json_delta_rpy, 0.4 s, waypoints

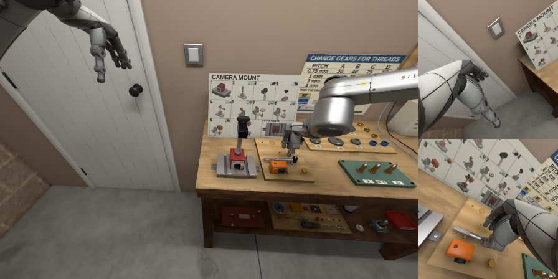R 584 -270 80, 0 -1 -100, 99 -13 0, 27, tips 15 29 135, 26 72 135, 6 73 136, -11 43 71. L 586 291 354, 0 0 -100, -100 0 0, 104, tips 9 10 133, 25 -112 135, 7 -113 135, -11 -113 131. Base. Camera 140 4 485, 77 4 -64, 5 -100 0

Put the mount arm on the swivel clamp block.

{"right": {"position": {"x": 2.5, "y": -8.8, "z": -15.5}, "rotation": {"roll": 0.2, "pitch": -0.1, "yaw": 7.4}, "thumb": {"thumb_x": -0.1, "thumb_y": 0.1, "thumb_z": 0.0}, "index": {"index_x": 0.0, "index_y": 0.7, "index_z": 0.9}, "middle": {"middle_x": 0.0, "middle_y": -0.1, "middle_z": 0.0}, "ring": {"ring_x": 0.0, "ring_y": 0.4, "ring_z": -0.5}}, "left": {"position": {"x": 0.2, "y": 1.2, "z": -0.4}}, "base": {"forward": 0.2, "left": -0.6, "turn_left": 0.0}}
